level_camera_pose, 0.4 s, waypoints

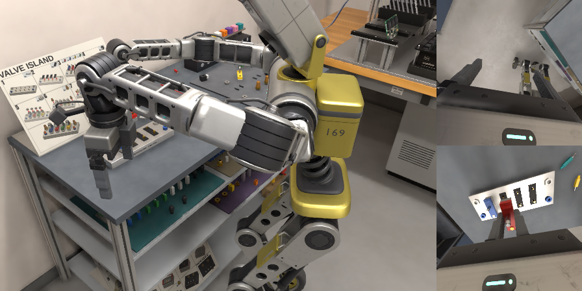R -293 662 1107, 0 100 0, 70 0 71, 21. L -194 489 587, 0 100 0, 15 0 99, 110. Base. Camera 805, 0 59 81, 100 -1 0
R427666527500600500570500571021 L452622397500600500515500599110 B500500500

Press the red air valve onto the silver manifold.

R425669524500600500567500574015
